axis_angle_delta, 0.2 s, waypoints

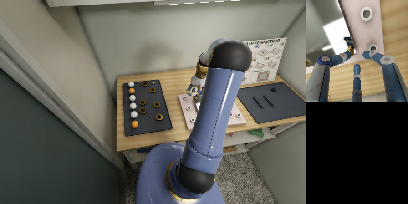R 511 -198 77, 0 0 -100, 76 66 0, 32, tips 0 -24 146, 21 12 147, -21 12 147. Base. Camera 12 141 707, 59 -9 -80, -15 -99 0

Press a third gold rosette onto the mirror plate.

position: 0.1 0.1 -0.6; rotation: 0.80 -0.47 0.37 0.3; gripper: 3.2; thumb: 0.0 -0.1 0.1; index: 0.0 0.0 0.0; middle: 0.0 0.0 0.0
base: 0.0 0.0 0.0
